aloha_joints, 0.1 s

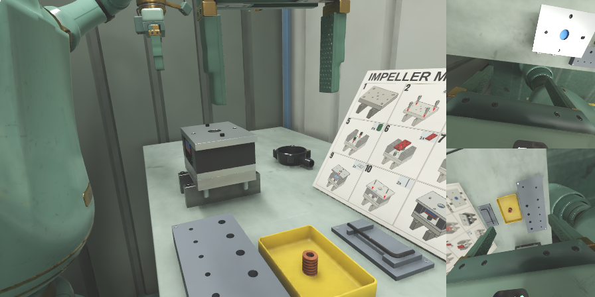R joints 119 57 -95 124 -112 116 -61, 394 -236 270, 0 0 -100, -100 0 0, 110. L joints 151 62 -116 135 156 -109 97, 323 250 314, 0 0 -100, -9 -100 0, 109. Torso joints 304. Base. Camera 265 -479 287, 26 92 -27, 95 -29 -7
[2.630, 1.089, -2.024, 2.355, 2.721, -1.904, 1.688, 0.99, 2.078, 0.998, -1.651, 2.165, -1.963, 2.018, -1.071, 1.00, 0.304, 0.000, 0.000, 0.000]

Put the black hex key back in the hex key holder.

[2.630, 1.088, -2.024, 2.354, 2.721, -1.904, 1.688, 0.99, 2.084, 1.010, -1.648, 2.180, -1.957, 2.028, -1.072, 1.00, 0.304, 0.000, 0.000, 0.000]
